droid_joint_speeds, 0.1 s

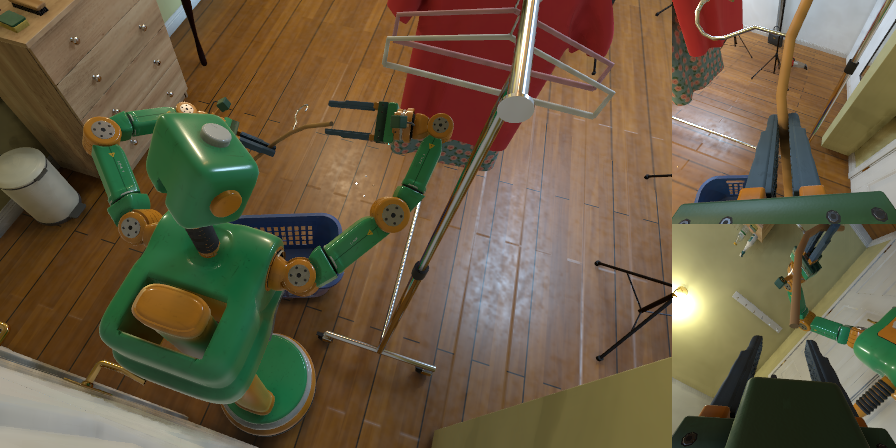R joints 109 43 -71 36 -20 105 -97, 395 -140 1335, -7 99 -14, -80 -13 -58, 48. L joints 125 48 -137 96 8 41 -77, 425 40 1127, 18 -89 -42, -91 -31 26, 10. Torso joints 854. Camera -226 -329 1995, 49 13 -86, 31 -95 3

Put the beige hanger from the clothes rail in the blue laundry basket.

[0.03, -0.02, 0.00, -0.04, 0.00, 0.02, 0.01, 0.40, 0.18, -0.06, -0.19, -0.27, -0.72, 0.33, 0.90, 1.00, -0.006]
